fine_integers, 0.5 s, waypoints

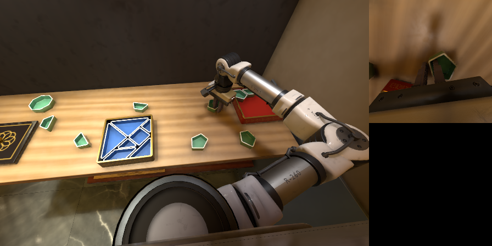R 690 -205 23, 0 0 -100, 81 58 0, 15. Base. Head -6 54. Camera 243 -8 548, 59 -6 -81, -10 -99 0
69015,-20490,2324,14395,27914,-44,1542,0,0,0,-1040,9419

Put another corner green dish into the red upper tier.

69011,-20484,2220,14513,27848,-39,42,-1,-1,0,-1033,9418
